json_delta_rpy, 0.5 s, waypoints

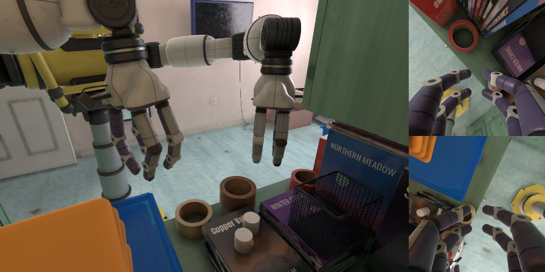R 759 -97 195, 12 3 -99, -98 -15 -12, 30, tips 30 -28 235, 29 28 235, -29 28 235, -29 -27 235. L 869 233 137, 7 -12 -99, 56 -82 14, 30, tips 30 28 235, 29 -28 234, -29 -28 234, -29 28 234. Camera 1203 -301 482, -69 59 -42, 65 76 -2

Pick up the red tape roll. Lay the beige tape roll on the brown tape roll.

{"right": {"position": {"x": 18.7, "y": 77.9, "z": -88.9}, "rotation": {"roll": -0.6, "pitch": -1.4, "yaw": 14.9}, "index": {"index_x": 0.0, "index_y": -0.2, "index_z": 0.1}, "middle": {"middle_x": 0.0, "middle_y": -0.2, "middle_z": 0.1}, "ring": {"ring_x": 0.0, "ring_y": -0.4, "ring_z": 0.1}}, "left": {"position": {"x": 35.9, "y": 109.3, "z": -32.7}, "rotation": {"roll": 0.0, "pitch": -0.6, "yaw": 6.9}, "thumb": {"thumb_x": 0.0, "thumb_y": 0.4, "thumb_z": -0.3}, "index": {"index_x": 0.0, "index_y": -0.4, "index_z": 0.0}, "middle": {"middle_x": 0.0, "middle_y": 0.5, "middle_z": 0.1}, "ring": {"ring_x": 0.0, "ring_y": 0.0, "ring_z": 0.1}}}
